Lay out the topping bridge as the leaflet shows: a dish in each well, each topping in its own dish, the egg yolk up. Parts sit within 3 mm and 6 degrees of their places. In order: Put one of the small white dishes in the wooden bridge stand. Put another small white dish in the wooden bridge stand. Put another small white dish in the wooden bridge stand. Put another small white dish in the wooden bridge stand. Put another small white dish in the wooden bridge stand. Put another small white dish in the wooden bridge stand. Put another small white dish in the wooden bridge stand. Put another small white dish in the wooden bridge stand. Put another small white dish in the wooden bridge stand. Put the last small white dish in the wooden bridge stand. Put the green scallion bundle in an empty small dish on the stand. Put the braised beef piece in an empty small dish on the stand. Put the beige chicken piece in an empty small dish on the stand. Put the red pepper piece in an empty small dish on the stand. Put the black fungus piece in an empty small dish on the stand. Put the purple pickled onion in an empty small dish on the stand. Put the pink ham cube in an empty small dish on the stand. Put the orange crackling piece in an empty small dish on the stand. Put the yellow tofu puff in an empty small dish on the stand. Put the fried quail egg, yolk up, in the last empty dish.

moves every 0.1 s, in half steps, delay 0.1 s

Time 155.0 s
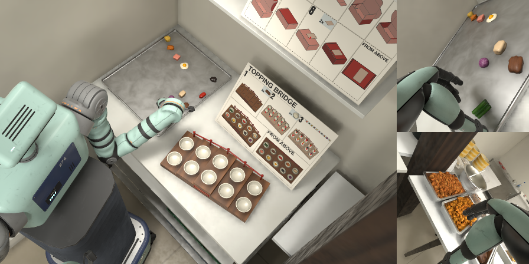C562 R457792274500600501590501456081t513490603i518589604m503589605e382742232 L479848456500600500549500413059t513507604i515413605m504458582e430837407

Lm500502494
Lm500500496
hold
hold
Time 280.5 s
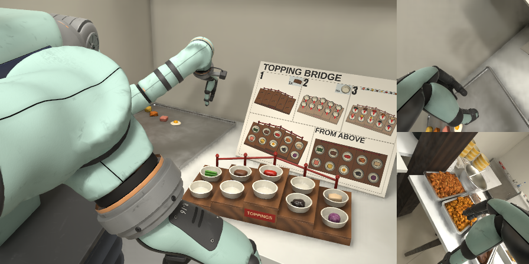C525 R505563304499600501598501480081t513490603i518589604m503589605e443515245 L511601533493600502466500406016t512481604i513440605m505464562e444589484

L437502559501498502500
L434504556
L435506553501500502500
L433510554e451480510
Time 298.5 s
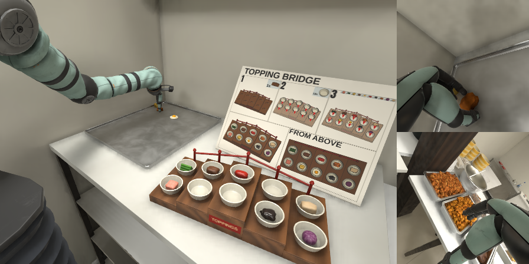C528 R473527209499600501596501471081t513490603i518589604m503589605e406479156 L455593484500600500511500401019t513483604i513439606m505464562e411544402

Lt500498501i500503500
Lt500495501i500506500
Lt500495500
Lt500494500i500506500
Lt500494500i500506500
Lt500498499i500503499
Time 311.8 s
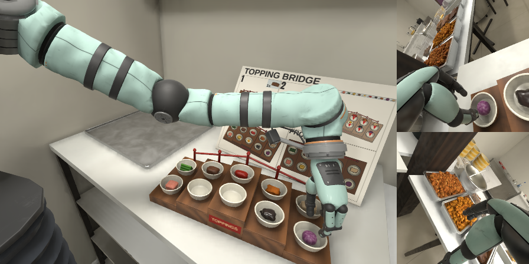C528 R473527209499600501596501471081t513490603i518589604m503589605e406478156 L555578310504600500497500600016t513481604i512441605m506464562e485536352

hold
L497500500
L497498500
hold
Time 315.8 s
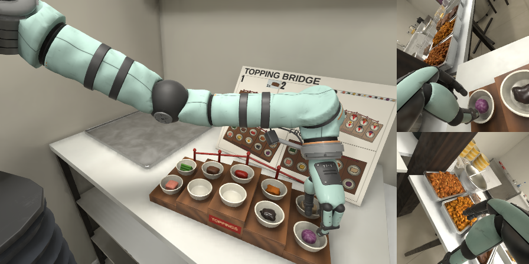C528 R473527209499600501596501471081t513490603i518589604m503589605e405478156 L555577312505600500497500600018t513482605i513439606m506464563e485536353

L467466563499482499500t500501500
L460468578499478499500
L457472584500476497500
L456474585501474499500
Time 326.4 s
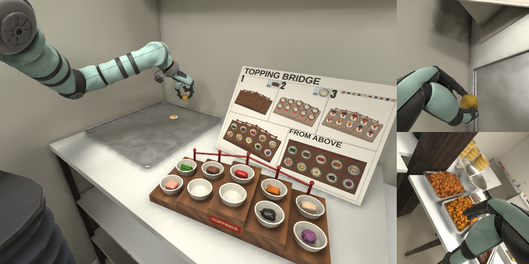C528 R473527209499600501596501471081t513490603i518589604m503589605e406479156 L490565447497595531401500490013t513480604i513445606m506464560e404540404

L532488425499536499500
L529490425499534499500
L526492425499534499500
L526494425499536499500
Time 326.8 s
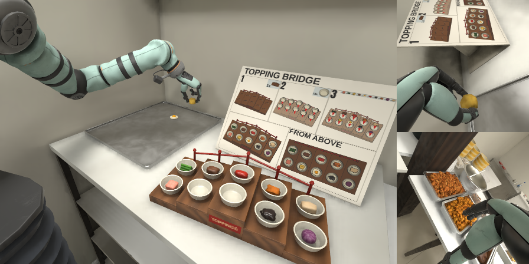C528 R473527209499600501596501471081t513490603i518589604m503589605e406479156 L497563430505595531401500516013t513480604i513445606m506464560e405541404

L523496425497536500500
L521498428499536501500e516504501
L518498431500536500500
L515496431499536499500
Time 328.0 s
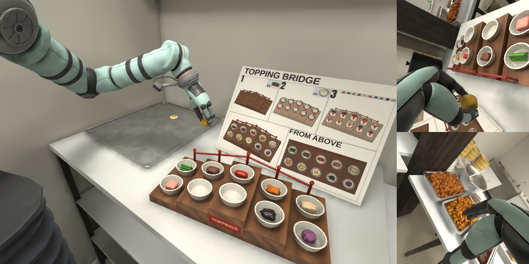C528 R473527209499600501596501471081t513490603i518589604m503589605e406479156 L507563384526595518444500583013t513479604i513445606m506463560e415540405

L497500441500536500500
L495500442499534499500
L494502443499534501500
L494504443499534501500
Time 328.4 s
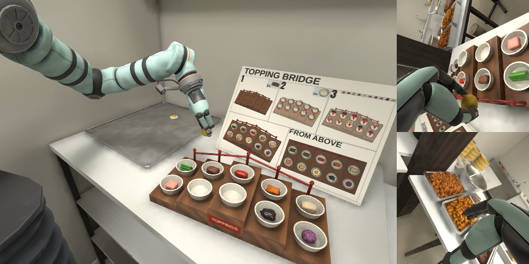C528 R473527209499600501596501471081t513490603i518589604m503589605e406478156 L507564370529595510468500595013t513479604i513445606m506464560e421541405

L492504445499534499500
L491506446499534499500e528508491
L490508448500534500500
L488508449500536500500
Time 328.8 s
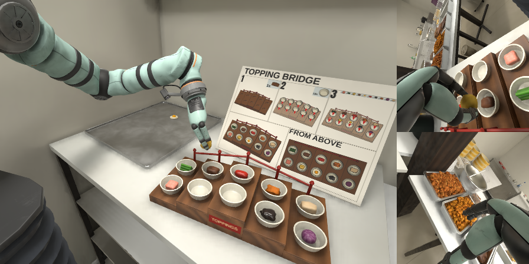C528 R473527209499600501596501471081t513490603i518589604m503589605e406479156 L506566357531595502494500600013t513479604i513445606m506464560e427541404

L488510449499536501500
L487514451499534501500e530512484
L487518453500534500500
L487520453500532500500
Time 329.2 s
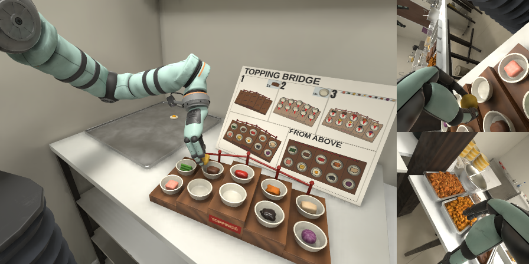C528 R473527209499600501596501471081t513490603i518589604m503589605e406479156 L503569346530595494522500598013t513479604i513445606m506464560e434542401

L488520461499528501500
L490518470499522501500
L494516483500514500500
L496512493
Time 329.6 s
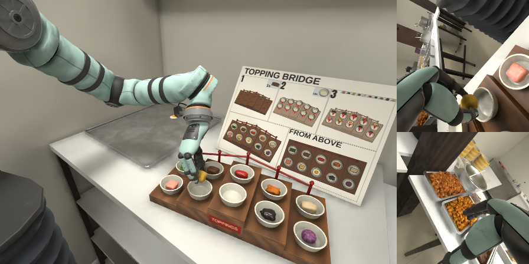C528 R473527209499600501596501471081t513490603i518589604m503589605e406479156 L502574338528595488540500591013t513479604i513445606m506464560e439545398

L497506497
hold
hold
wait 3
L497498503
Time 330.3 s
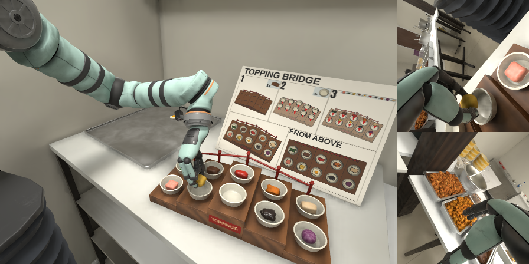C528 R473527209499600501596501471081t513490603i518589604m503589605e406479156 L501576337528595487541500591013t513479604i513445606m506464560e439546397

hold
hold
hold
L499504499
L500510500
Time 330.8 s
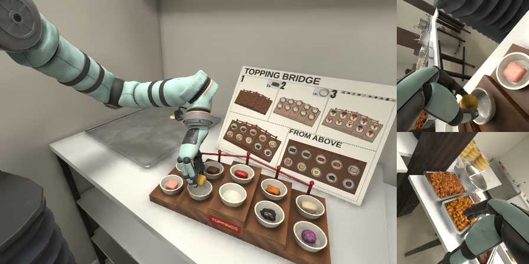C528 R473527209499600501596501471081t513490603i518589604m503589605e406479156 L501576338528595487541500591013t513479604i513445606m506464560e439546397

L500512500
L500514497
L499512499
L499506501e493510490
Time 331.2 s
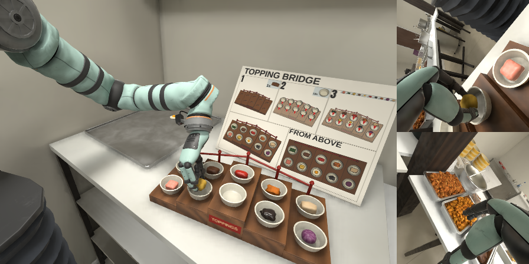C528 R473527209499600501596501471081t513490603i518589604m503589605e406479156 L502579337528595487541500591013t513479604i513445606m506464560e439547396

L497502500
L499500499
hold
hold
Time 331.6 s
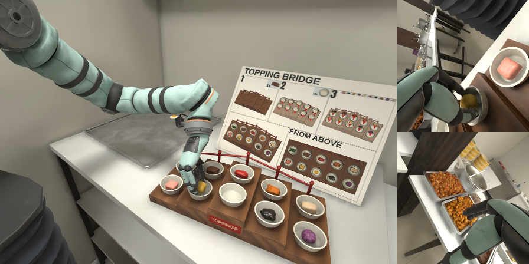C528 R473527209499600501596501471081t513490603i518589604m503589605e406478156 L502581337528595487541500591013t513479604i513445606m506464560e438549394

Lt499498500m500500499
Lt500499500i500501500
Lt500501500i500499500m500500501
Li500498500m500500501
L497498500t500502500i500498500
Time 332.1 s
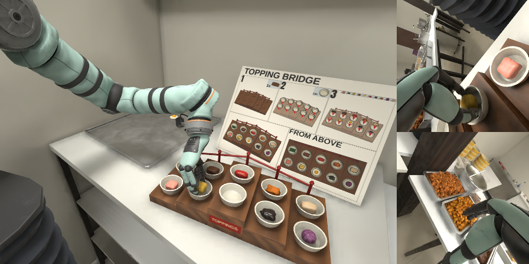C528 R473527209499600501596501471081t513490603i518589604m503589605e406478156 L502581337528595487541500591014t513480604i513444606m506463560e438549394

Li500498500
hold
Li500498500
Lt501502500
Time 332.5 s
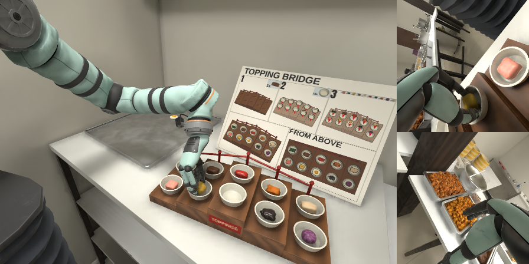C528 R473527209499600501596501471081t513490603i518589604m503589605e406478156 L502581337528595487541500591015t513481604i513443605m506463560e438549394

hold
Lt501503500i500497500
hold
Lt500503500i499497500
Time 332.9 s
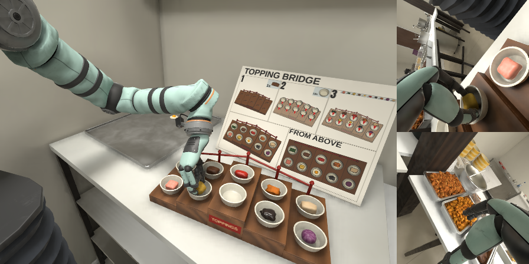C528 R473527209499600501596501471081t513490603i518589604m503589605e406478156 L502581337528595487541500591015t513481604i513443605m506463560e438549394

hold
L500496500501500504500i499496501
L500496500504500510500t500504501
L501496499509500520500
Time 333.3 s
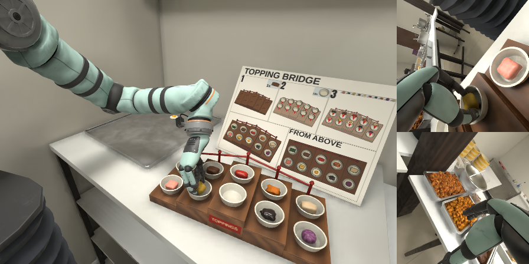C528 R473527209499600501596501471081t513490603i518589604m503589605e406478156 L502581337526596488541500591015t513481604i513443605m506463560e439548394

L503498497513500527500
L504498499513500530500t500504500
L504498499514500531500
L503498497516500532500t500505500i500496500
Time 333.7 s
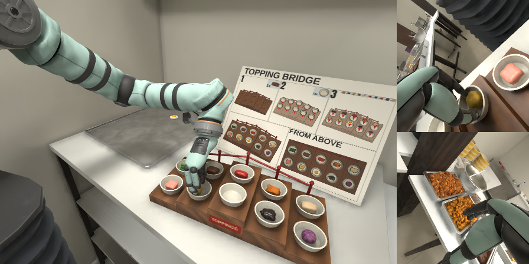C528 R473527209499600501596501471081t513490603i518589604m503589605e406478156 L502581337508600496541500591016t513481604i513443605m506463560e449542395

L503498497514498534500
L504498499513500532500
L504498499514500531500i499495501
L503498497514500528500
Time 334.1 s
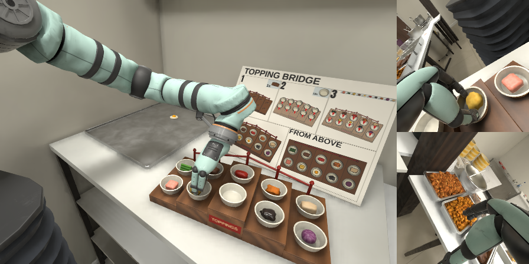C528 R473527209499600501596501471081t513490603i518589604m503589605e406478156 L503581337482598508541500591016t513482604i513443605m506463560e461536392

L504500499512500523500t499505501
L501500499507500518500
L500500500506500514500
hold
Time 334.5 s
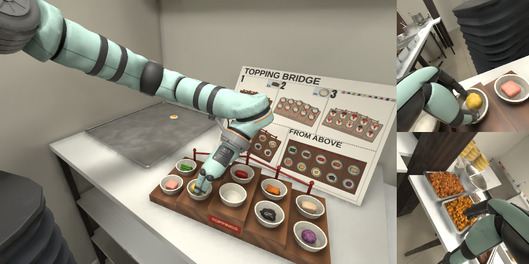C528 R473527209499600501596501471081t513490603i518589604m503589605e406478156 L503581337464592516541500591017t514482604i512442606m506463560e470532387

hold
Lt498504501
hold
hold
L496500501500492497500t498505500
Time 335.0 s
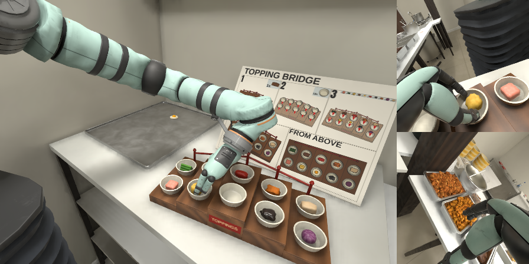C528 R473527209499600501596501471081t513490603i518589604m503589605e406478156 L503581337462591518541500591017t513482605i512442606m506463560e471531386

L493500501499484496500
L493500501496478493500
L493500504497476492500t499504500e466516523
L492498506497476492500
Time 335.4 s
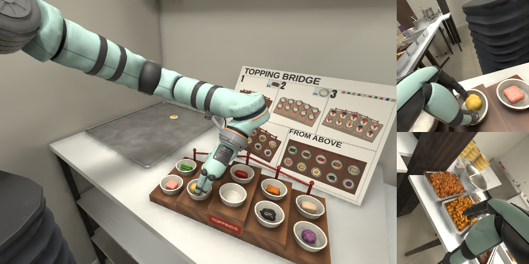C528 R473527209499600501596501471081t513490603i518589604m503589605e406478156 L503581337463592512529499596017t512483605i513442606m506463560e467532389

L493498504497478494500
L494500503499484496500t500504500
L496500501499490496500t501504500
Lt502504500
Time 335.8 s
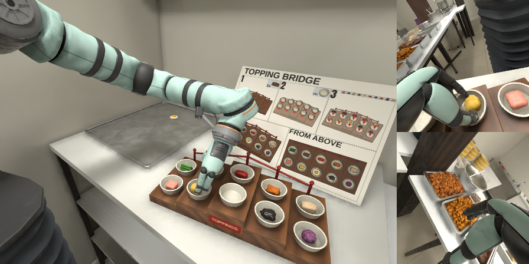C528 R473527209499600501596501471081t513490603i518589604m503589605e406479156 L502581337465594506515499599017t511483604i512442606m506463560e461534394

hold
Li500497500
Lt502504500
Lt502500501i500499500m499500502
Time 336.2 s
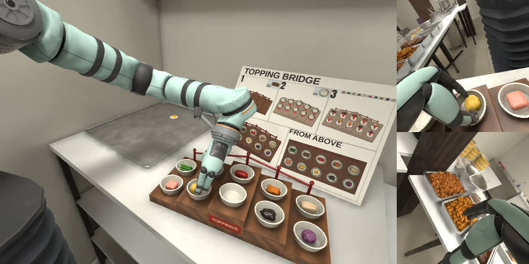C528 R473527209499600501596501471081t513490603i518589604m503589605e406479156 L502581337466594505514500599018t512483604i513442605m506463560e461534394

L496500501499496499500t501499501i500503500
L494500500499494499500m499500500
L494498500501492499500t500498500m500500498
L496498501500490500500t500498499
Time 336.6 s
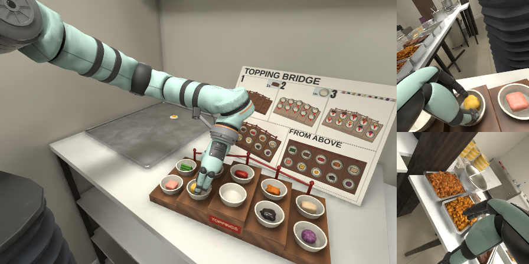C528 R473527209499600501596501471081t513490603i518589604m503589605e406479156 L502581337466594504511500599015t513481605i513444605m505464561e460535395

L497498500500490500500t500498500
L497500500500492500500i500498500m500500502
hold
hold
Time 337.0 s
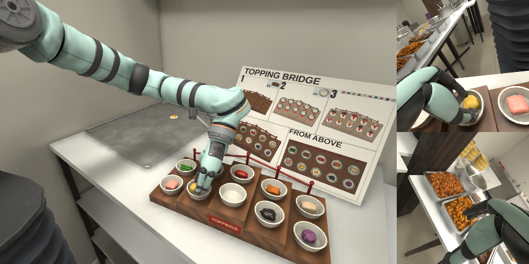C528 R473527209499600501596501471081t513490603i518589604m503589605e406479156 L501581337465594502504500600013t513479604i513444605m505464561e458535396

Li500498500
Lt500498500i500501500
Li500503500m500500499
Lm500500498
L499498499500504500500t500497499
L501498499500510500500m500500498
L501498499499518499500
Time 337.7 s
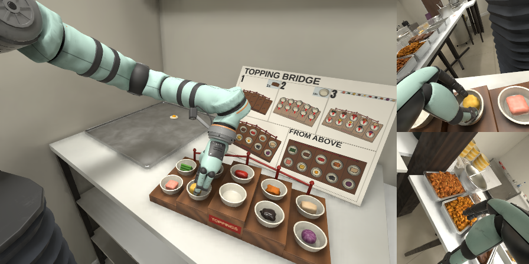C528 R473527209499600501596501471081t513490603i518589604m503589605e406479156 L501581337465594502506500600012t513478605i513444606m505464560e458535396

L503496497499524499500
L503496497501528499500
L503496497501530499500
L503496497500532500500
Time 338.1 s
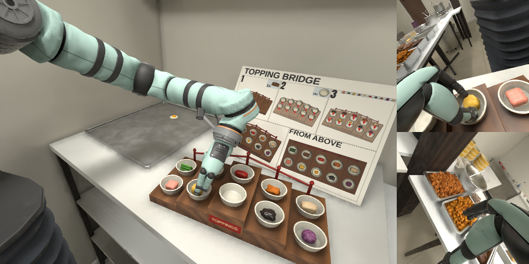C528 R473527209499600501596501471081t513490603i518589604m503589605e406479156 L502581337467594508523500597012t513478604i513444606m505464559e463534393

L501496496500530500500
L500498497500522500500
L501498499500514500500
L500498500501508499500
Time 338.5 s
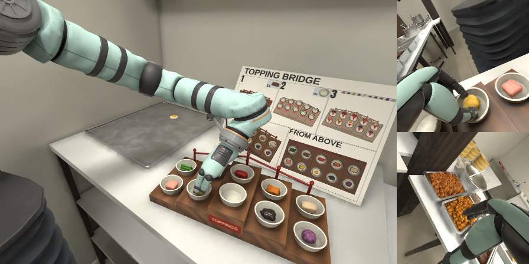C528 R473527209499600501596501471081t513490603i518589604m503589605e406479156 L503581336469594514543500590011t513478604i513444606m505464559e468533388

hold
L497496500500500500500
hold
Lt500498500
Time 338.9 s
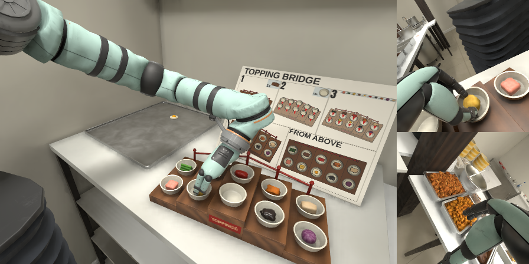C528 R473527209499600501596501471081t513490603i518589604m503589605e406479156 L503581336470594516546500589011t513478604i513444606m505464559e469533388

Lt500499500i500501500
Lt500501500i500499500
Lt500502500i500498500
Lt500502500i500498500
hold
Li500498500
L497496500t500499500
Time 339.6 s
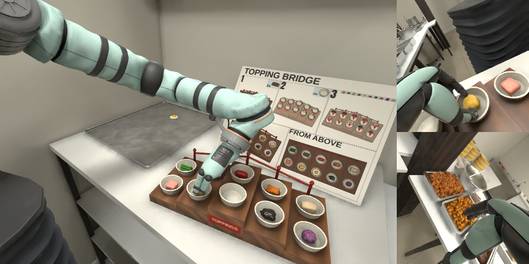C528 R473527209499600501596501471081t513490603i518589604m503589605e406479156 L503581336470594516546500589014t513480604i513442606m505464559e469533388

L497492500i500499500
L497484500
L497478500t500501500m500500501
L499476501m500500502
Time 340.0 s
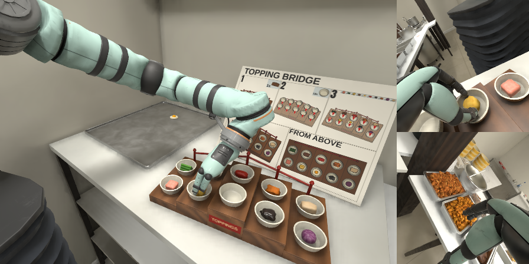C528 R473527209499600501596501471081t513490603i518589604m503589605e406479156 L503579336470594516546500589014t513479604i513441606m505464559e469532388

L499476499
L499484499m500500502
hold
hold
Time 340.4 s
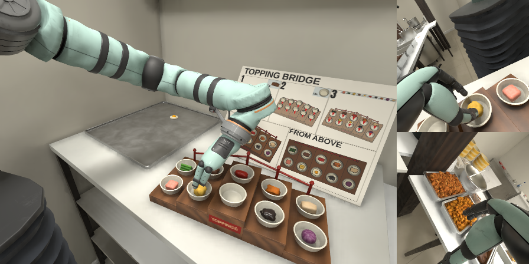C528 R473527209499600501596501471081t513490603i518589604m503589605e406479156 L503575336470594516546500589015t513480604i513441606m505464561e470529389

L497492500t500498500i500504499
L500486500
L508478500499500499500m500500499
L517472500497500494500t500501500i500499500m500500501
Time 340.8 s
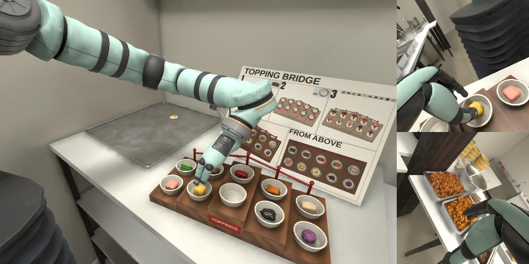C528 R473527209499600501596501471081t513490603i518589604m503589605e406479156 L504574336470594516546500589012t513478604i513444605m505464562e470529390

L535470501496500490500t500499500i500501500m500499500
L555470501493498487500m500500501e520496480
L564478501491498483500t500498500i500501500
L564488501491500480500t500498500i500501500m500500499
